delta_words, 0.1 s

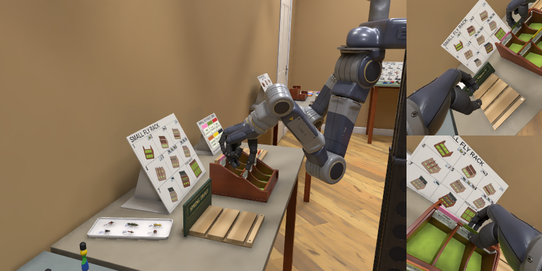R 97 433 1344, -21 97 9, -92 -23 32, 10, tips 15 33 124, 24 58 126, 5 57 125, -10 42 56, -22 41 52. L 113 357 980, 0 100 0, 81 0 -59, 24, tips 15 -27 124, 23 -66 126, 7 -66 125, -10 -40 66, -22 -39 59. Base. Camera 576, 0 26 96, 100 0 0

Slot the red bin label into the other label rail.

R right 0 open 10t500497501i500507500m501507500r500498507l501498506 L right 0 open 1t500501500i499499500r500500499l500500500
